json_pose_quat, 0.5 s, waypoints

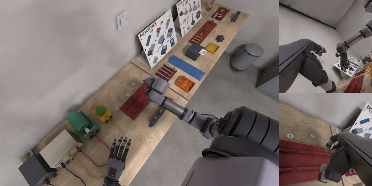R 411 -422 903, -2 -1 -100, 86 -50 -2, 20, tips 15 22 108, 23 71 110, 5 44 74, -11 40 66, -27 38 59. L 275 -42 994, 31 -85 -43, -15 40 -90, 96, tips 15 12 123, 26 -105 124, 5 -106 125, -16 -106 122, -40 -102 103. Base. Head -52 63. Camera 199 -49 1669, 28 -36 -89, -78 -62 0
{"right": {"position": [0.411, -0.422, 0.903], "rotation": [0.003, -0.867, -0.499, 0.012], "gripper": 0.020, "thumb": [0.015, 0.022, 0.108], "index": [0.023, 0.071, 0.110], "middle": [0.005, 0.044, 0.074], "ring": [-0.011, 0.040, 0.066], "little": [-0.027, 0.038, 0.059]}, "left": {"position": [0.275, -0.042, 0.994], "rotation": [0.095, -0.149, 0.831, -0.527], "gripper": 0.096, "thumb": [0.015, 0.012, 0.123], "index": [0.026, -0.105, 0.124], "middle": [0.005, -0.106, 0.125], "ring": [-0.016, -0.106, 0.122], "little": [-0.040, -0.102, 0.103]}, "base": [0.000, 0.000, 0.000], "head": [-0.900, 1.099]}

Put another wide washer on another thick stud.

{"right": {"position": [0.538, -0.436, 0.856], "rotation": [0.000, -0.871, -0.491, 0.003], "index": [0.023, 0.071, 0.109], "ring": [-0.011, 0.040, 0.065]}, "left": {"rotation": [0.094, -0.148, 0.831, -0.528]}}
